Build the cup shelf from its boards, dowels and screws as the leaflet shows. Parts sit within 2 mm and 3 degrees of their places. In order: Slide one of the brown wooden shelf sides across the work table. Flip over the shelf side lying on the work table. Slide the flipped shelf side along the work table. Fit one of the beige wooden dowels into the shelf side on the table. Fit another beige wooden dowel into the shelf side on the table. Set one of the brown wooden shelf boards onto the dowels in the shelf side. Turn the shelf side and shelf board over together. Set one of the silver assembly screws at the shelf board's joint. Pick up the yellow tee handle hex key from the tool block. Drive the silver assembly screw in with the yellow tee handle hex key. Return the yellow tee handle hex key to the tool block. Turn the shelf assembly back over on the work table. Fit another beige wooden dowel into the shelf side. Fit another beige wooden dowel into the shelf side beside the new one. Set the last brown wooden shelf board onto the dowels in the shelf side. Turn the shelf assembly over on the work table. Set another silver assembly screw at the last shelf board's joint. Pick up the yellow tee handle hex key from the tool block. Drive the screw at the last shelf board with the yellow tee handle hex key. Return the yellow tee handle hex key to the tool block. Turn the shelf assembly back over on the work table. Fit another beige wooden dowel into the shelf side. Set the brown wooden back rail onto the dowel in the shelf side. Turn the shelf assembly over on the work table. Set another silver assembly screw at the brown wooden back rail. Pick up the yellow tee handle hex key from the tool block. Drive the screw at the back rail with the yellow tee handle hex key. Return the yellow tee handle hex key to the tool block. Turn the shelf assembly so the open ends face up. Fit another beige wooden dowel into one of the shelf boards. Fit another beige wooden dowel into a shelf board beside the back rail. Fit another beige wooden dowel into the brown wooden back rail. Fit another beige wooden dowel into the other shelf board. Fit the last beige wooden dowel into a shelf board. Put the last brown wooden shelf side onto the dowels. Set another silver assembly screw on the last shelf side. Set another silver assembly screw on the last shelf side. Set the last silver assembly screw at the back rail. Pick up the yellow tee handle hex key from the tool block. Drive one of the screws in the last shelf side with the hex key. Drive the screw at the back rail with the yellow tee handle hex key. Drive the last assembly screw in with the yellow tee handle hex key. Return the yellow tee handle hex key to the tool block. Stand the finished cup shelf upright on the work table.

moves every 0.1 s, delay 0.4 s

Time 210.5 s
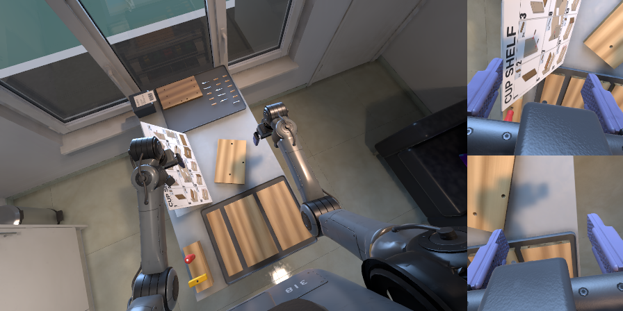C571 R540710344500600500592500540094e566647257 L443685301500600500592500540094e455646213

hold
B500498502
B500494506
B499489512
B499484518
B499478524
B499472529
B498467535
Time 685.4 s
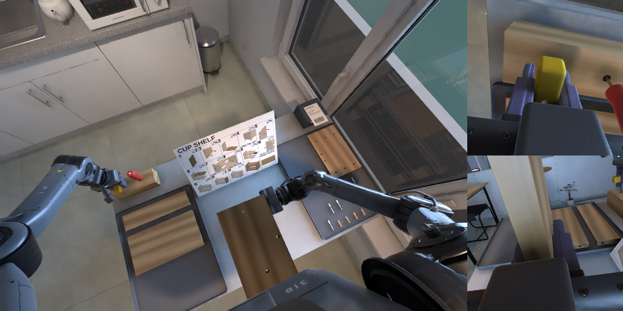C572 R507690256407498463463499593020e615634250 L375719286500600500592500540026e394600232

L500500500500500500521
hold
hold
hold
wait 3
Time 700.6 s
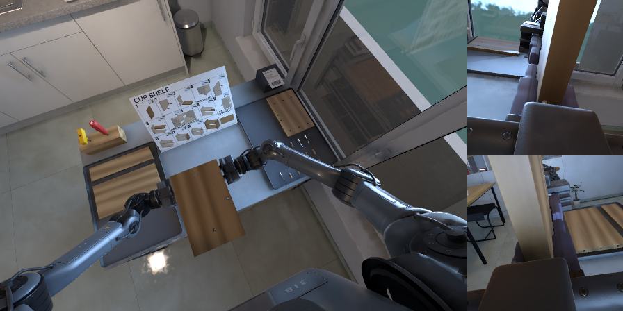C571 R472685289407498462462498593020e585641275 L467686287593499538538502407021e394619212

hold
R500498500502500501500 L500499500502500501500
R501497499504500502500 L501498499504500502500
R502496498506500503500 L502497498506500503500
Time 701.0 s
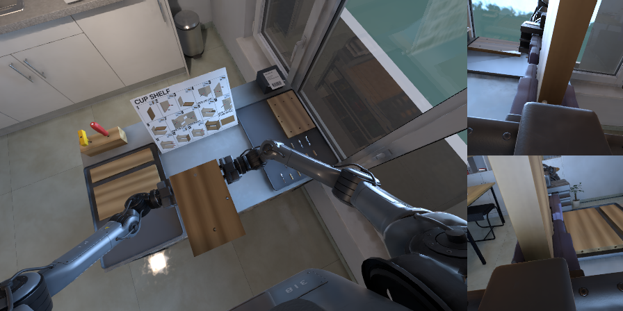C571 R471682288407498463463498593020e584638273 L466682286593500537537502407021e393615211

R503495498508500504500 L502496498509500504500
R504493498511499505500 L503494498511499505500
R504492498513499506500 L504493497513499506500
R503492497514500507500 L503493497515500506500
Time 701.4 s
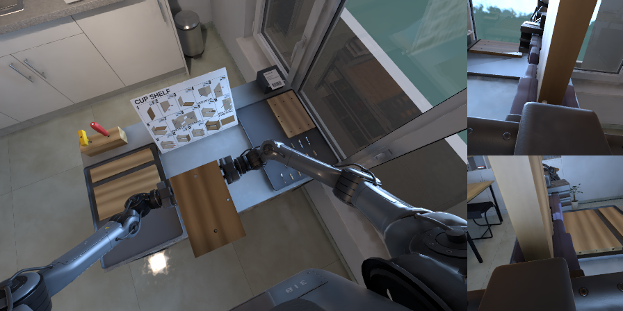C571 R471681287407498462463493593020e585637273 L466682286593499537537507407021e393615211

R503492496514500506500 L503493496514500506500
R504492496513500506500 L503493497514500506500
R504492497513499506500 L503494497513499506500
R504492497513499506500 L503493497513499506500
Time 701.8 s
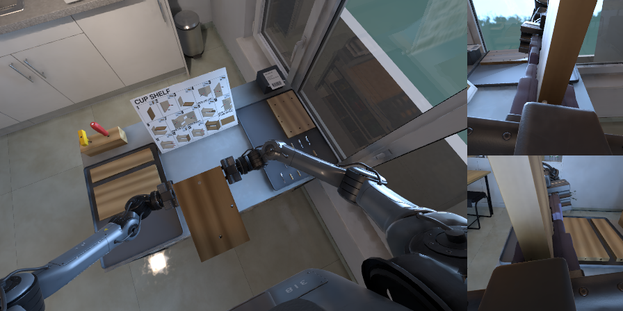C571 R473679286408498461463473589020e588636274 L468680285592500538537526411021e391613211

R503491496514500507500 L503493497514500506500
R504491496515500507500 L503493497515500507500e498492506
R505491496514499507500 L504494497514499506500
R505492497513499507500 L503495498513499506500
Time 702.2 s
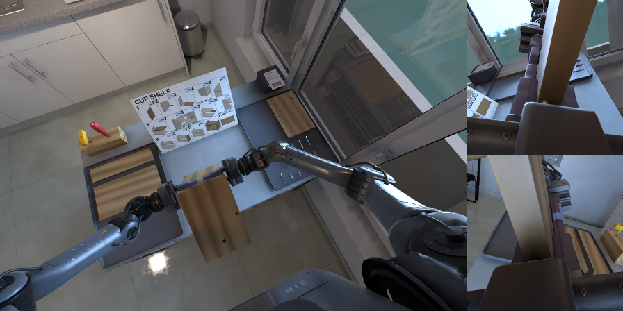C571 R474676284408498460466450580020e592635274 L469677283592500539534550420021e389610212

R504493497513499507500 L503495497513499506500e495497497
R504494496513499507500 L503496497514499506500
R504494495514500507500 L503496496514500506500e497498496
R504495495514500507500 L503496496514500507500
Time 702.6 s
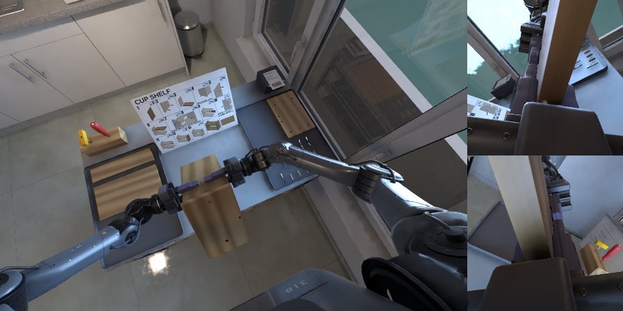C571 R476674283409499459472429565020e596633275 L471674281592500539528571435021e388607214

R504496495514499508500 L504498497514499507500e498499497
R505497496514500507500 L504498497514499506500
R505496496513500507500 L505497497514500506500e499500495
R505496496514500507500 L505497496514500506500
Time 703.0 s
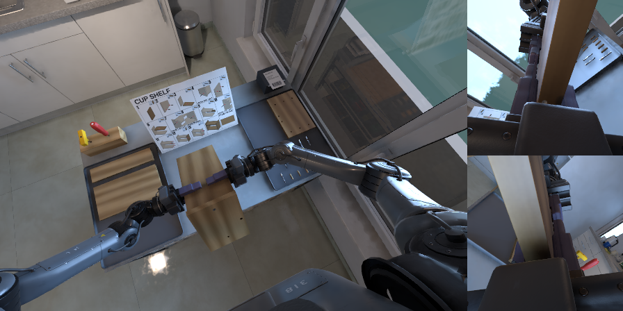C571 R478671281409499459480413546020e600631275 L473671279592499539520587454021e387605213

R504496496514500507500 L504497496515500506500e499500496
R505498496514500507500 L505498496515500507500
R505497496513499507500 L504498496514499506500
R503497498508500504500 L502498498508500503500
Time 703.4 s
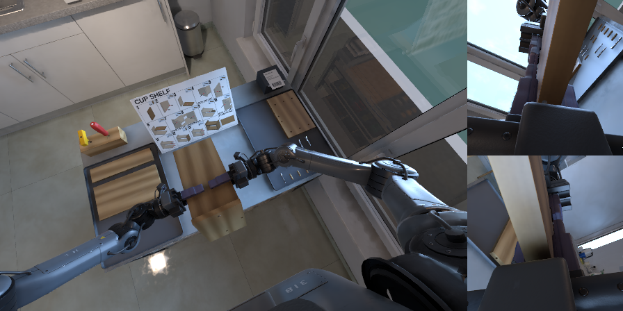C571 R480670279409499458490403524020e603629276 L475670278592500540510597476021e386605212

R501498500502500502500 L500499500502500501500
hold
hold
R501497499505500503500 L501498499506500502500e499501497
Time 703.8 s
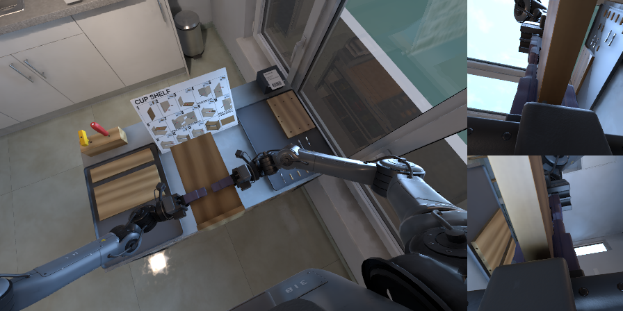C571 R482670277409500458500400500020e606627277 L477670275592500540500600499021e386605211

R503496497512500506500 L503498497512500505500
R505496496514500507500 L505497496515500506500e499501495
R505497496514500508500 L505497496515500507500
R505498496514500508500 L504498496515500507500
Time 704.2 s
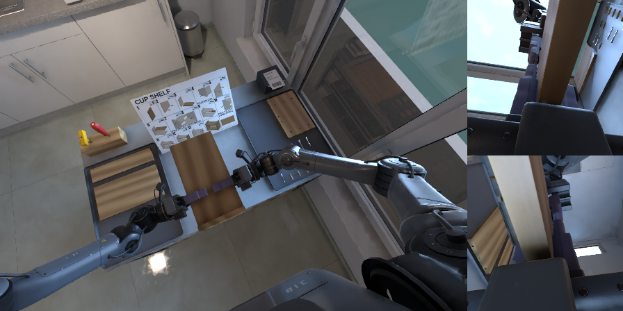C571 R482670277409500458501400498020e606627277 L477670275592500540499600501021e386605211

R504499496514500507500 L504499496515500506500e500502498
R505501496514500507500 L504501496515500505500
R505504496514500507500 L505504495515500506500
R505506496514500507500 L505507495515500506500e504507499
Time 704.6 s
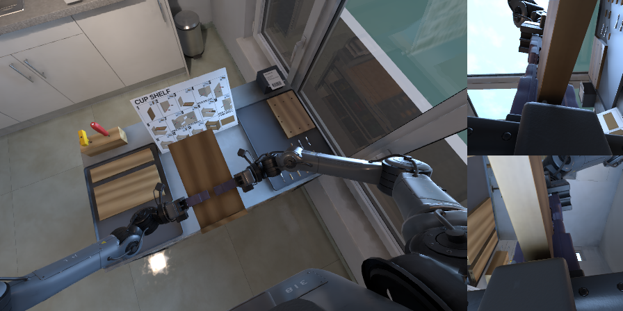C571 R484669275409500458511403477020e608625277 L479669274592501540489597523021e385604210

R505508496515500507500 L505509495515500506500
R505509496514500507500 L506509494515500506500e504510496
R505508497514500507500 L506508495514500506500
R505508496514500507500 L505508494515500506500
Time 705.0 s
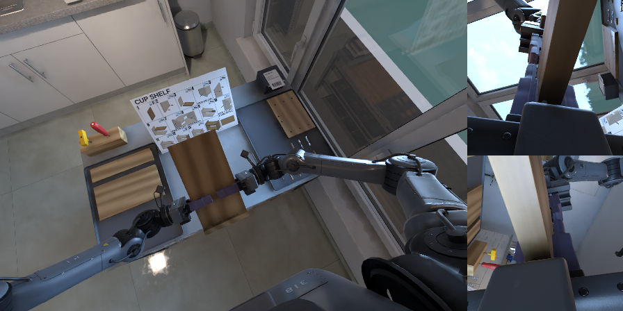C571 R486670273409501458520413455020e610623278 L481670271592501540480587545021e386605210

R505509496515500507500 L505509495515500506500
R505510496515500508500 L505510495515501507500e506508500
R505511497515500508500 L505510496516501507500
R504514497514500507500 L504513496515500506500
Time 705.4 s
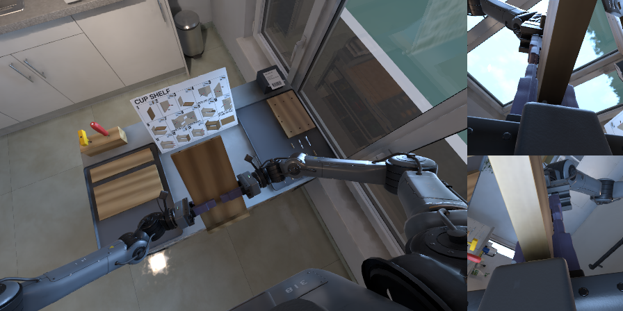C571 R489674271409501458529428436020e611623278 L484674269591500541471572564021e387609209

R503519498514500506500 L503517497514500505500
R502525500514500507500 L502523499515501506500
R501531501515500507500 L501529500516501506500
R500534501515500506500 L501533500516500506500
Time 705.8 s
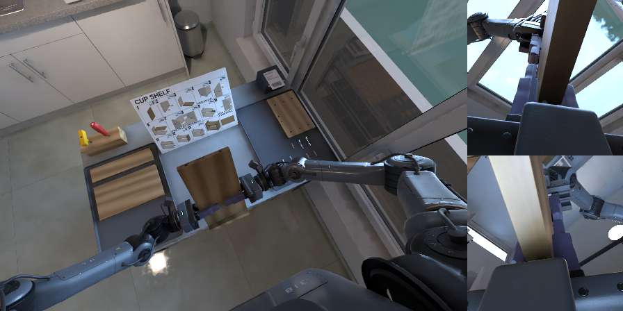C571 R491680269409501458535449421020e610623278 L486679267591501541465551579021e390612210

R500535500515500506500 L501534500515500506500
R500531501513500505500 L500530500513501506500
R499526501511500504500 L500525501511501505500
R500519501509500502500 L500518501508500504500
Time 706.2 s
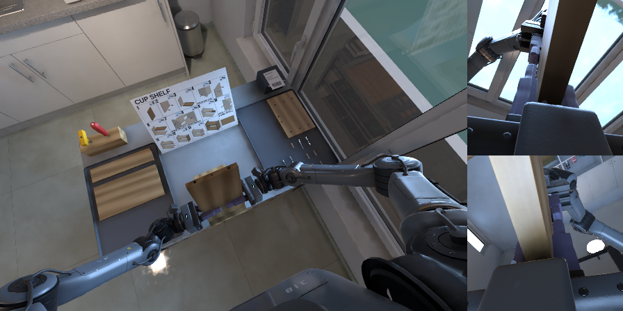C571 R492691269409501459540473412020e604627278 L487690266591500541461528588021e397620211

R500511501506500501500 L500511500505500503500
R500505501 L500505501503500502500
R499501501502500499500
hold
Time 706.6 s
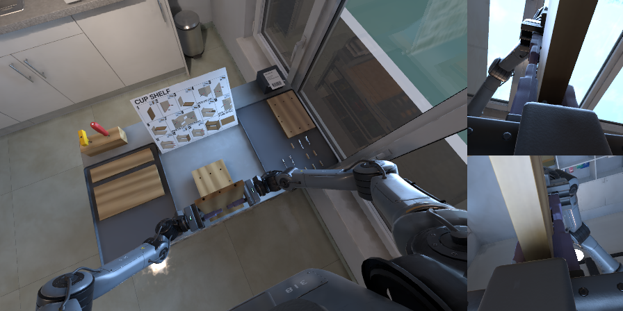C571 R492705269409500459541494409020e595632277 L487704266591500541460506591021e409631209

hold
R500502500 L499502500
R500505500502501499500 L499505500501501501500
R500507500e497500502 L499508499
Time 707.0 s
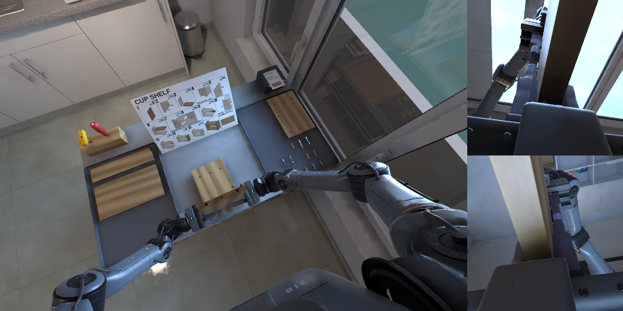C571 R492708269409501459541499409020e592633276 L487707266591499541459501591021e412634208

R500507500502501499500 L500509499502501501500
R499505500 L499507500
R499503501501500499500 L500505500
R499502501 L500504500
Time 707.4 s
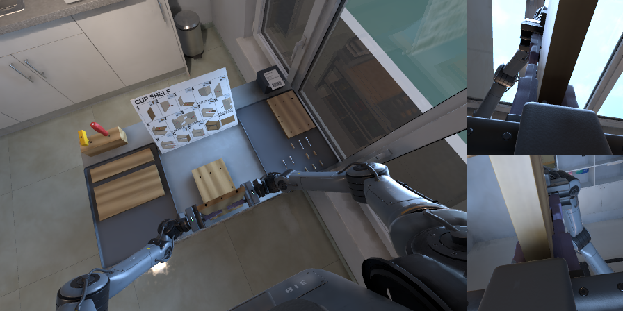C571 R492709269408501460540500408020e592634276 L487708266592499540460501592021e414635208

R499501501 L500503500
R499501501
L500502501
hold
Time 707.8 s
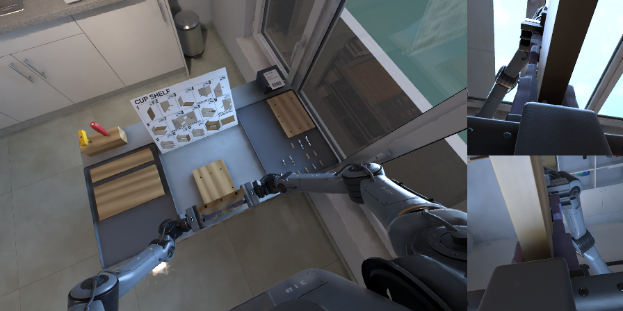C571 R492712268408502460540500408020e590635276 L487711266592497540460500592021e418638206

R499500501501500499500
hold
hold
R500499501499500500500 L500500501499500500500
hold
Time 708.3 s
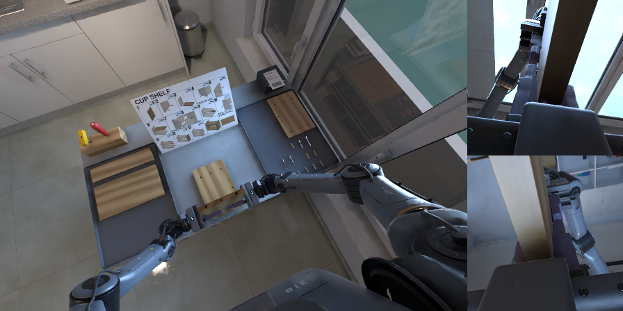C571 R492712268408502460540501408020e589635276 L487711266592498540460500592021e419638206

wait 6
R500500500500500500522 L500500500500500500522
hold
hold
hold
hold
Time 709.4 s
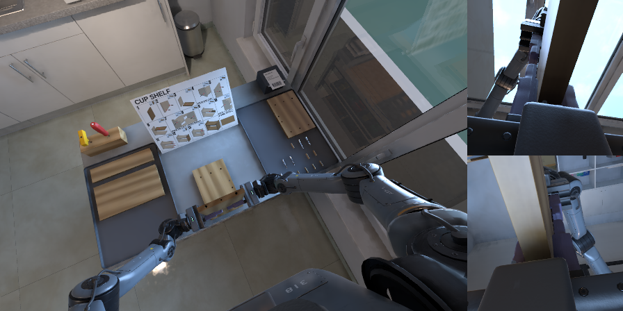C571 R492712269408502460540500408020e589635276 L487711266592498540460500592021e419638206

hold
hold
hold
R501500501 L499500500
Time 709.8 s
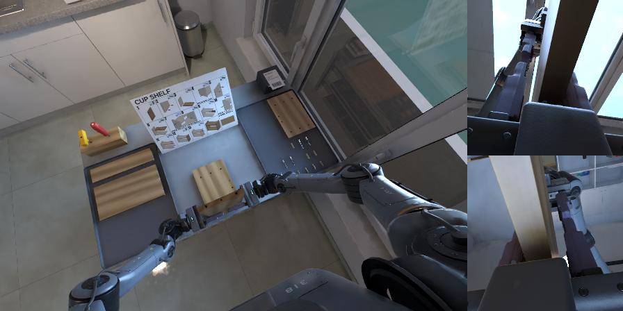C571 R491712269408502460540500408042e589635276 L487711266592498540460500592043e419638206

R505500503502500500500 L494500497501500501500
R512500505 L486500494501501501500
R523499510 L475498490501501501500
R532497515 L466497487
R536496518500501499500 L463496484
R537496520500502499484 L466496484499499500540
